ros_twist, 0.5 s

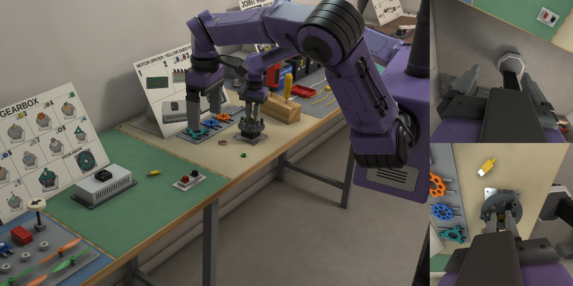R 621 -361 81, 0 0 -100, -99 -10 0, 19. L 481 251 373, 0 0 -100, 0 -100 0, 94. Base. Camera -53 1201 895, 41 -78 -48, -88 -48 2

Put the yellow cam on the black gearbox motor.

right_twist: {linear: {x: 0.000, y: 0.000, z: -0.009}, angular: {x: 0.00, y: 0.00, z: 0.00}}
right_gripper: {position: 0.000}
left_twist: {linear: {x: 0.000, y: 0.000, z: 0.000}, angular: {x: 0.00, y: 0.00, z: 0.00}}
left_gripper: {position: 0.094}
cmd_vel: {linear: {x: 0.000, y: 0.000}, angular: {z: 0.000}}
